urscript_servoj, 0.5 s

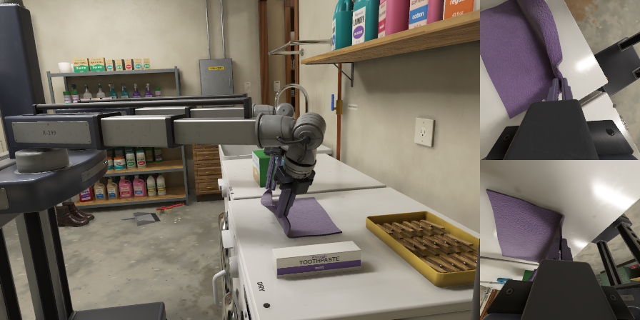R joints 27 179 179 20 -109 51, 694 -410 909, -14 43 -89, -96 -27 3, 3. L joints -21 184 197 26 -99 -90, 711 -191 909, -29 -35 -89, -90 41 14, 6. Torso joints 633. Camera 514 -1163 1216, 10 97 -22, 99 -12 -5
servoj([0.4669, 0.179, 0.179, 0.3458, -1.8995, 0.8959]) # right
rq_move(245) # right
servoj([-0.3632, 0.184, 0.197, 0.4474, -1.7231, -1.5687]) # left
rq_move(236) # left
set_torso([0.633])

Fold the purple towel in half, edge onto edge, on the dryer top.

servoj([0.4436, 0.208, 0.208, 0.3647, -1.9028, 1.5074]) # right
rq_move(255) # right
servoj([-0.3373, 0.213, 0.225, 0.4585, -1.7401, -1.0108]) # left
rq_move(233) # left
